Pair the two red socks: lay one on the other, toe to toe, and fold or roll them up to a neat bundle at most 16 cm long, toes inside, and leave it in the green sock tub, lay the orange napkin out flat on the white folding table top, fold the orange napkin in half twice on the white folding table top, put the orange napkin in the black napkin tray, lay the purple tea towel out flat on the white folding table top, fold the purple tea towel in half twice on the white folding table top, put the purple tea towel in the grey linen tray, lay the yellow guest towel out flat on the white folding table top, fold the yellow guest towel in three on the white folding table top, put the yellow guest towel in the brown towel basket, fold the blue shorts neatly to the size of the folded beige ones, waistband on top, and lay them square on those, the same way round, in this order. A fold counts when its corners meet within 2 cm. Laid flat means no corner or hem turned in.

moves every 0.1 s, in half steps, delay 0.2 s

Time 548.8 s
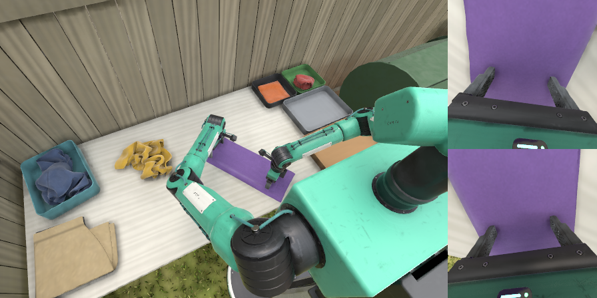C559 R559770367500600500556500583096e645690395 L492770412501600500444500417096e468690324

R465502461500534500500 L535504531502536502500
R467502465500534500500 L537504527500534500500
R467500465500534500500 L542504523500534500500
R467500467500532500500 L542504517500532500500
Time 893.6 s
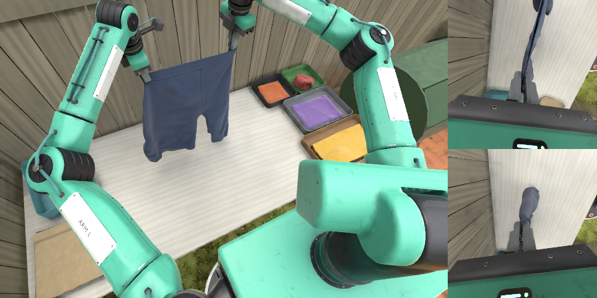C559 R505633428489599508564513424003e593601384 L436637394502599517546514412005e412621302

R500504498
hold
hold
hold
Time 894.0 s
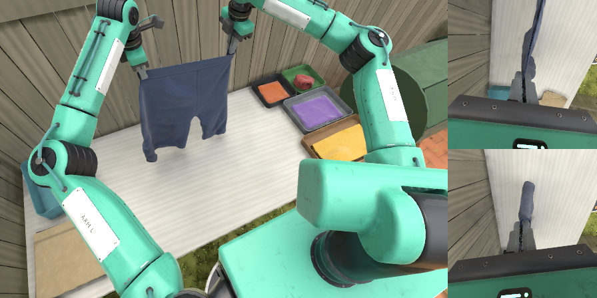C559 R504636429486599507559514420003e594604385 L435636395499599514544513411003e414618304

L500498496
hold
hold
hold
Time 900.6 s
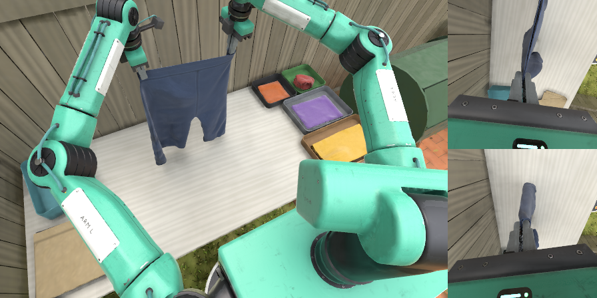C559 R504636429486599507559514420003e594604385 L435636395499599514544513411003e414618304

R501516554504518504500 L503516552506500502500
R505514552506514504500 L505514550508500504500
R507510546508510506500 L507514544508500504500
R511510544510508506500 L509514544510500504500
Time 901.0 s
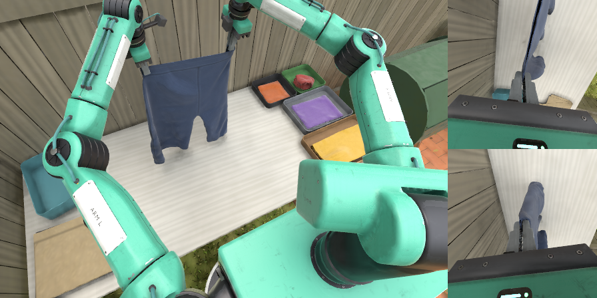C559 R504640439485598510548516414003e591606385 L435640405498599517543516411003e420618309

R513514544508508504500 L513516546510500504500
R511516544508508504500 L511516546510500504500
R509516546508508506500e482510502 L509514546508498504500
R509514546508508506500e480508502 L509514546508498504500
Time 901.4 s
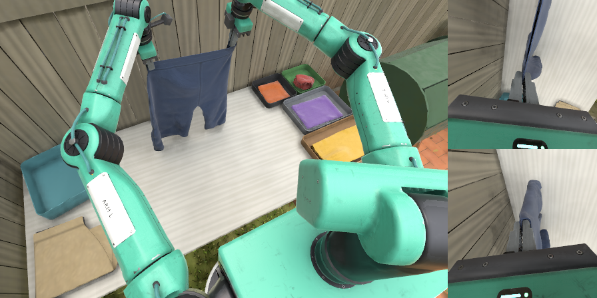C559 R506643450482597516541522412003e590608386 L436643416495597522543522412003e427618315

R509514544508508506500e476512501 L511512544510500504500
R507520540508508504500e476518501 L509518540510500504500
R505526538508508504500e476522501 L507524538508500504500
R505528536506508506500e476522501 L505528538508500504500
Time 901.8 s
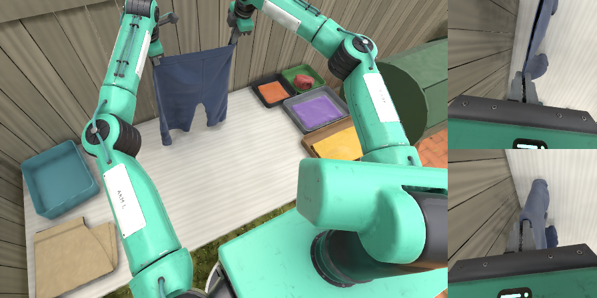C559 R508647460479595522535528411003e588610386 L438647427492596527542528414003e436618321

R505530532506506506500 L503532534508500502500
R496524514 L496526514506500502500
R484518494 L486522492
R478516480 L478520478
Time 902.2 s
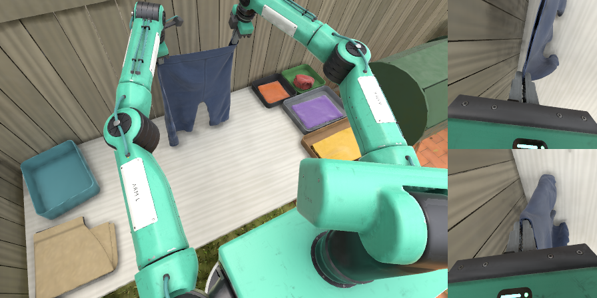C559 R509654469477594527529533410003e586614387 L439653436490594532542533415003e447619326

R477518475 L475520473
R473516473 L475518471
R469512469 L473516467
R465510463 L467512463e456512477
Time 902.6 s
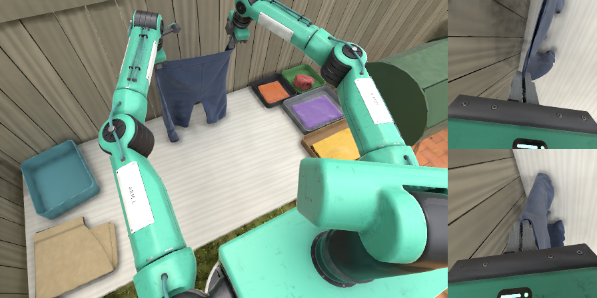C559 R505658467477593528529534411003e585617387 L435658434490594533542534416003e440623323

R465510461 L465510459
R465508459 L465508457
R465506459 L465506457
R467504459e476500497 L465502459
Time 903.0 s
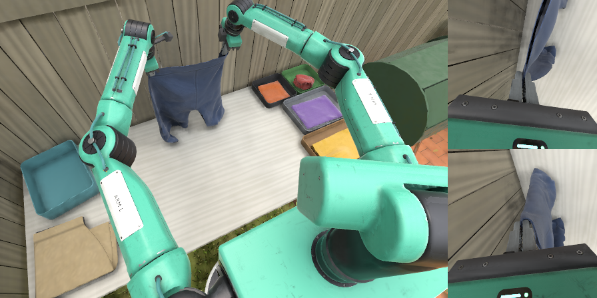C559 R498662461477593528529534411003e584618387 L429662428489594533541534416003e429627317

R467504459e476498495 L465502459
R471502459 L469502459e469506473
R475500459500498498500 L473500457
R479500460502496498500 L475500457
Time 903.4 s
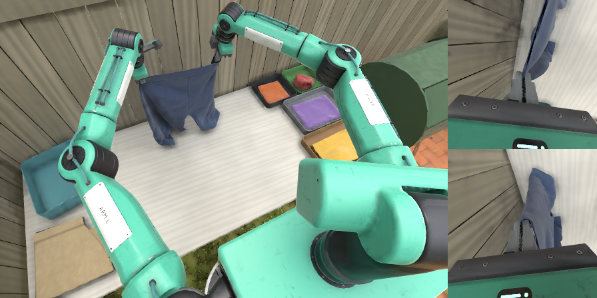C559 R490664453477593528529534411003e582618386 L421664420490594533542534416003e419630309

R479502462502496500500 L477502461
R486500478500496500500 L487498476
L496498490
R504498498
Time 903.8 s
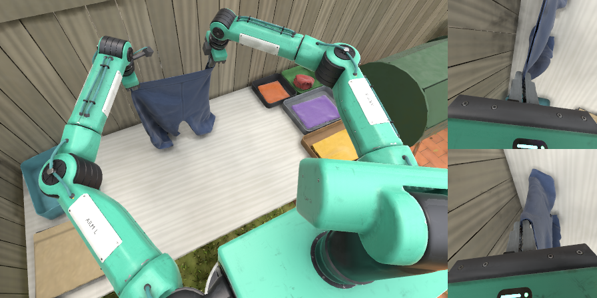C559 R485664445477593528531535412003e581617386 L415664411490594533541534416003e411631302

hold
hold
hold
hold
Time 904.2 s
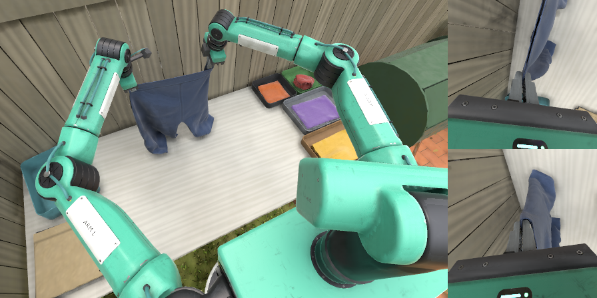C559 R484665444477593527532534412003e580617386 L414665411490594533542534416003e410632301

hold
hold
hold
hold
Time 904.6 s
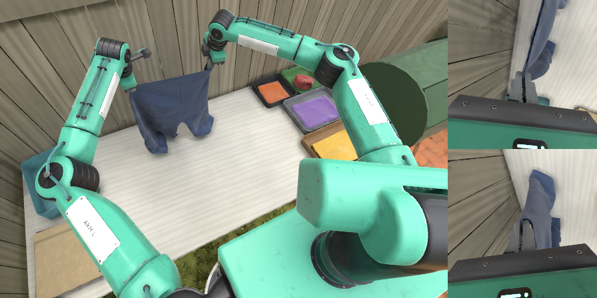C559 R484664444477593527532534412003e580617386 L414664410490594533542534416003e410632301

hold
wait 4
R506480498502504496500 L508472496500500502500
R512464498504506492500 L514446496498498504500
R514456496504506490500 L518432496498498506500
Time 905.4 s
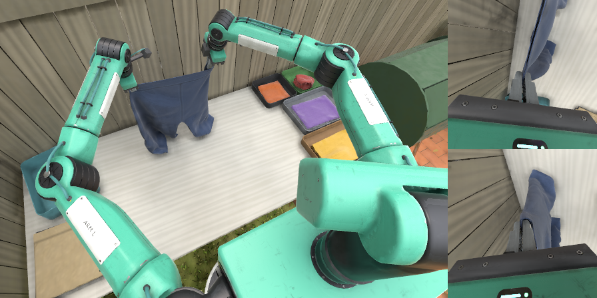C559 R484665444477593527532534412003e580617386 L414664411490594533542534416003e410632301

R516458494502506490500 L518430498498498506500
R514464494502508496500 L516432498496502508500
R514472494500512502500 L518434496496508512500
R516474492498512504500 L520432496496512514500
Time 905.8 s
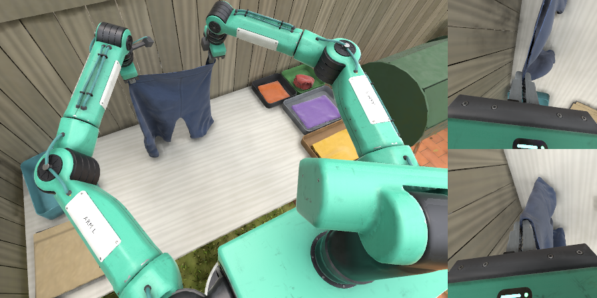C559 R486657444484594530531534411003e579612385 L417652411486594531541534416003e413625303

R516474492498512504500 L520430494494512514500e528452517
R514474492498512504500 L522428494494512514500e532450519
R514474490498512504500 L520430492496512514500e530456517
R514480488500512502500 L522440492496512514500e528464515
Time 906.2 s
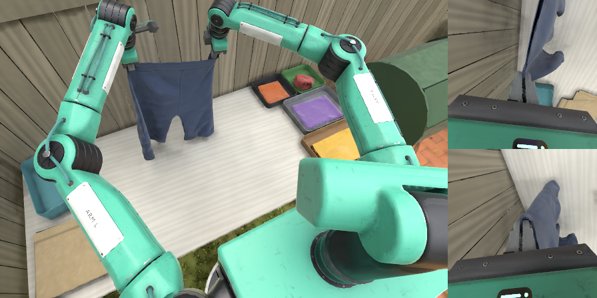C559 R489651444485594531522534409003e581610385 L421639411480594529532534411003e417616307

R512486486500510502500 L522448490496510514500e526468513
R512490484498510504500 L522450490496510514500
R512490484498510504500e506494500 L524450491496512514500
R512490486498510504500 L524448491498512514500
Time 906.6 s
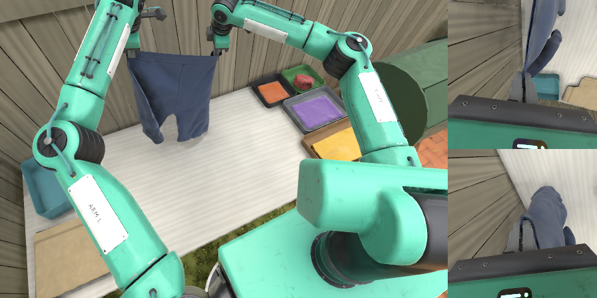C559 R491648442485594531514533407003e584608385 L425626410473592527521533408003e421607308

R512490484498510504500 L524448489498512512500
R508494484498510502500 L522454490498510512500
R506496486500508502500 L522460492498508512500
R506498488500506502500 L520464492498508512500
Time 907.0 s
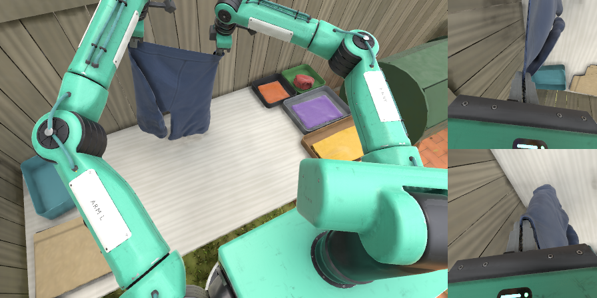C559 R494646439485594531506532405003e588606385 L430616408467590528509533406003e425601309

R506498488500506502500 L520468492498508512500
L512478494
L504490496500502502500
hold
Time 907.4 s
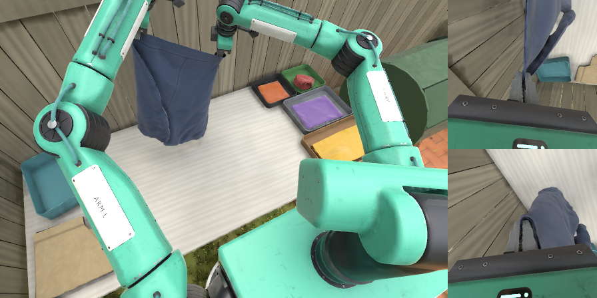C559 R495646437485594531500531405003e590606385 L434608407460587528501531405003e428596310

hold
hold
hold
hold
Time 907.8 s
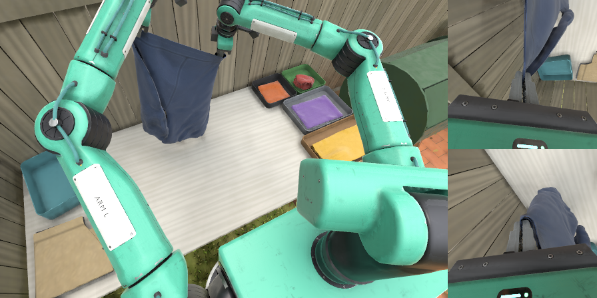C559 R495646437485594531500531405003e590606385 L435607408460587528500531405003e429596310

hold
hold
hold
hold
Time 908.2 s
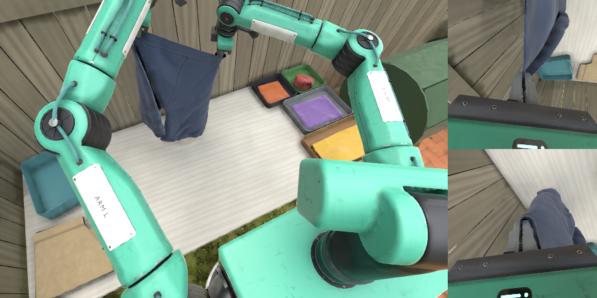C559 R495646437485594531500531405003e590606385 L435607407460587528500531405003e429596310

hold
hold
hold
hold
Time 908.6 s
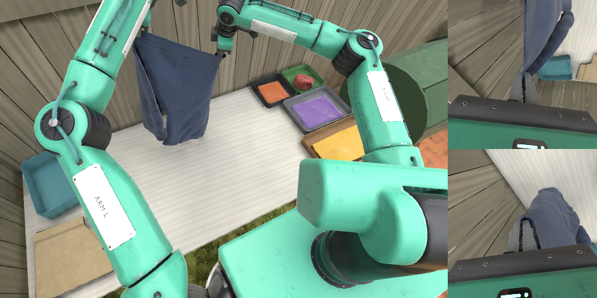C559 R495646437485594531500531405003e590606385 L435607408460587528500531405003e429596310

hold
hold
hold
hold
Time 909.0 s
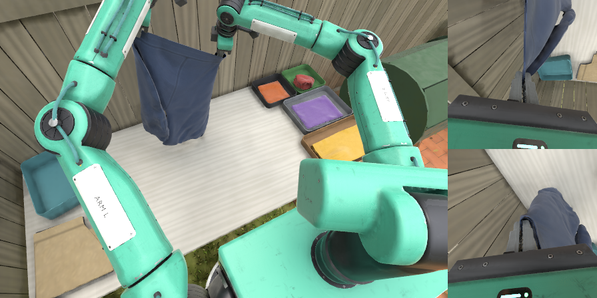C559 R495646437485594531500531405003e590606385 L435607408460587528500531405003e429596310

hold
hold
hold
hold
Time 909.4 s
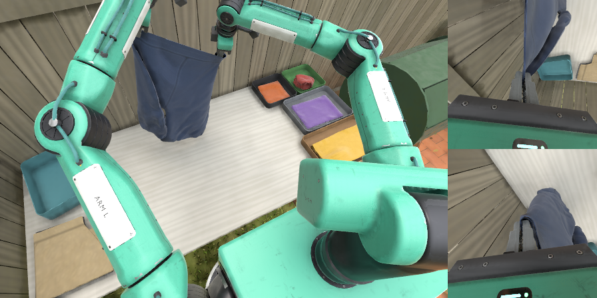C559 R495646437485594531500531405003e590606385 L435607408460587528500531405003e429596310

hold
hold
hold
hold
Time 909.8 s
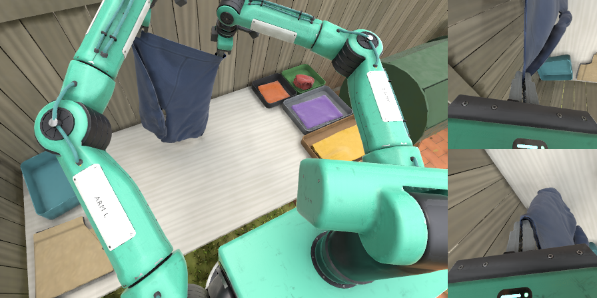C559 R495646437485594531500531405003e590606385 L435607408460587528500531405003e429596310

hold
hold
hold
hold
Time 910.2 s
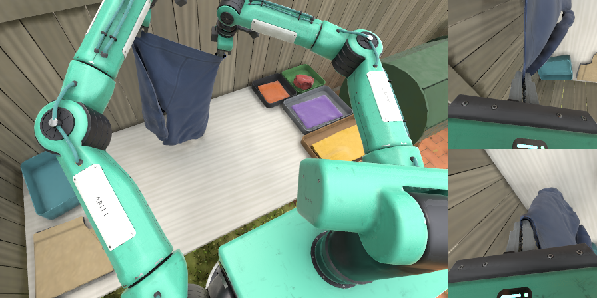C559 R495646437485594531500531405003e590606385 L435607408460587528500531405003e429596310

hold
hold
hold
hold
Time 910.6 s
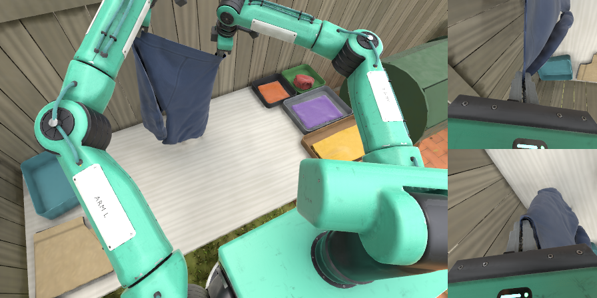C559 R495646437485594531500531405003e590606385 L435607408460587528500531405003e429596310

hold
hold
hold
hold
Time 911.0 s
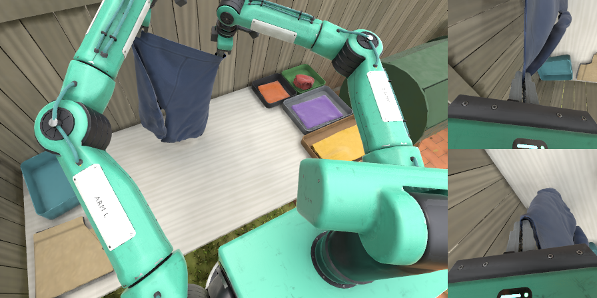C559 R495646437485594531500531405003e590606385 L435607408460587528500531405003e429596310

hold
hold
hold
hold
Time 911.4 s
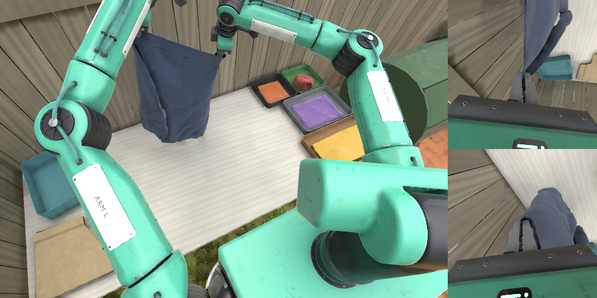C559 R495646437485594531500531405003e590606385 L435607408460587528500531405003e429596310

hold
hold
hold
hold
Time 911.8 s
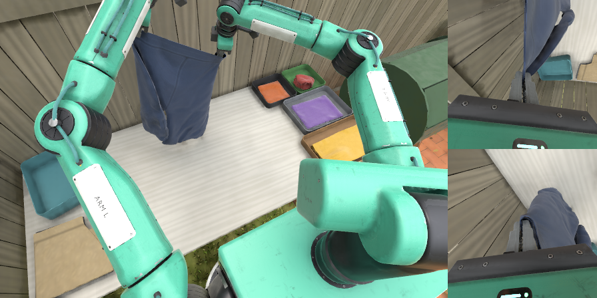C559 R495646437485594531500531405003e590606385 L435607408460587528500531405003e429596310

hold
hold
hold
hold
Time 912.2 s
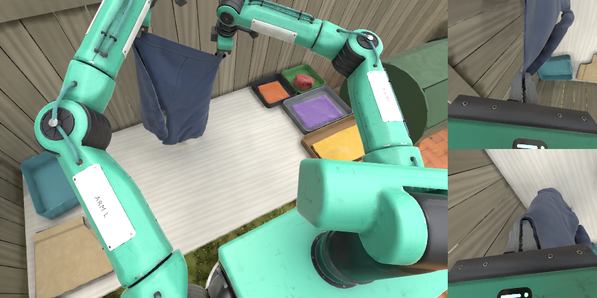C559 R495646437485594531500531405003e590606385 L435607408460587528500531405003e429596310

hold
hold
hold
hold
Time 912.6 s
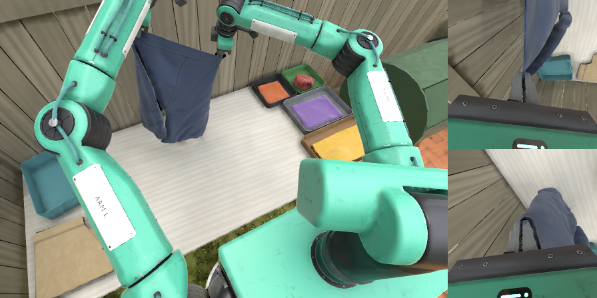C559 R495646437485594531500531405003e590606385 L435607408460587528500531405003e429596310

R504498498 L502496498
R514500510 L512498510
R524502523 L523502525502500502500
R529504531502500502500 L531504531
R531504535504500502500 L531504533502500502500
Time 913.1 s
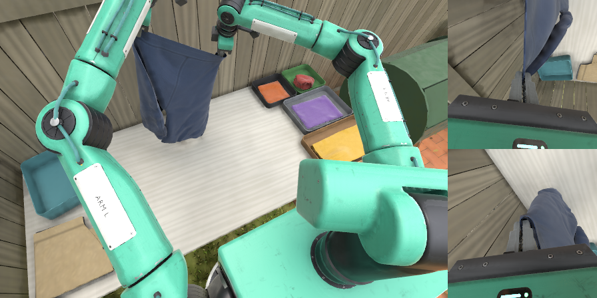C559 R496646438485594531500532405003e590607386 L435607409460587528500531405003e430596311

R531504535 L531506533504498500500
R529506533504498500500e508506502 L529508533506498500500
R527506535506496500500e508506500 L527508533506498500500
R527504537506496500500e506508500 L525508535508496500500
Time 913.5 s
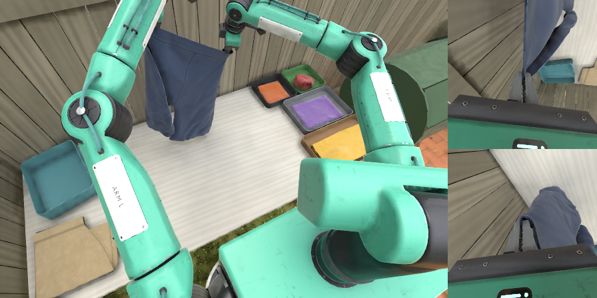C559 R502648446484593532500533406003e594609386 L442609417459587529500532405003e439596317

R527506537506496500500 L525508535508496500500
R527508537506494500500 L525510535506496500500
R527516539508494500500 L523520535508496500500
R527522539510494502500 L519530532510494500500
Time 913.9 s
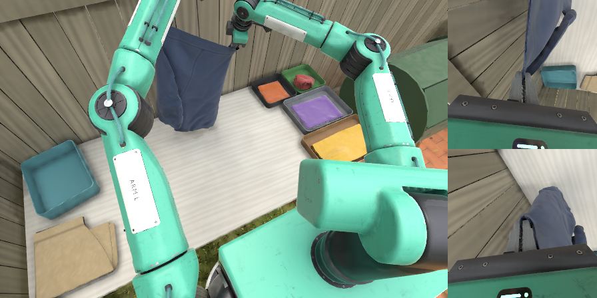C559 R508649454483592535503536407003e597610386 L448612425459585532503536407003e449597322

R520530518508496500500 L514536512
R510534490 L508538488
R507532470502498498500 L505538468502500498500e450520489
R509528460500496498500e524510501 L503534458e444518485
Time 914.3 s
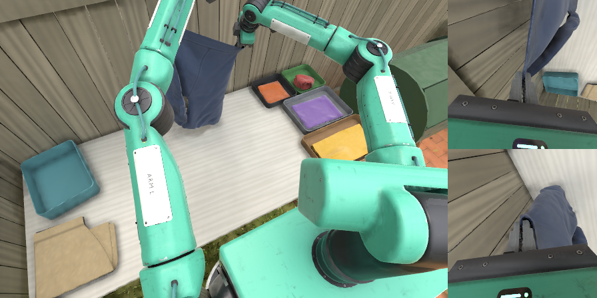C559 R514655462481590539507541409003e601614387 L453618432457584534506541409003e457600325

R511526458500496498500e524508499 L507534454
R513528460502496498500e522512498 L511536456
R511530462502496498500e520516498 L505538458498502496500
R505524464500496498500e510512500 L497536458
